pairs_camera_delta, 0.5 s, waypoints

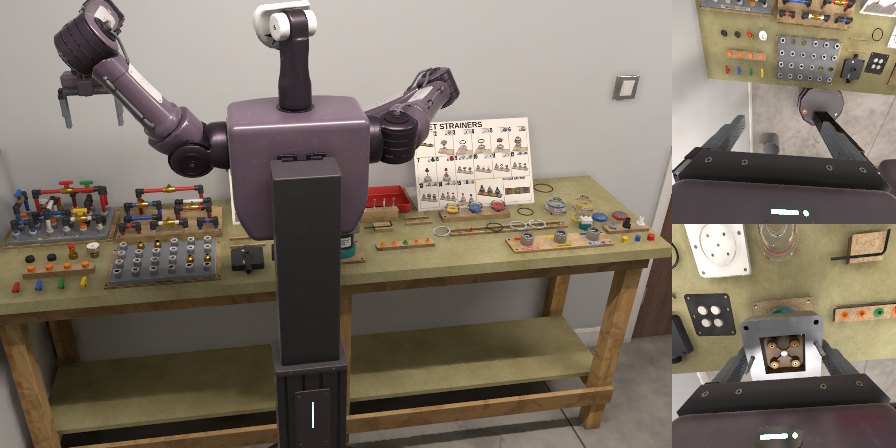R 16 -14 1967, 0 88 48, 99 -7 14, 95. L -588 -250 1614, 0 88 48, 99 -7 14, 110. Base. Camera 1064, 0 -87 -49

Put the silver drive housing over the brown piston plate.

R: position x=+0 y=-3 z=-1 grip=+15 | L: position x=+0 y=+0 z=+0 | base forward=+0 left=+0 turn_left=+0.0
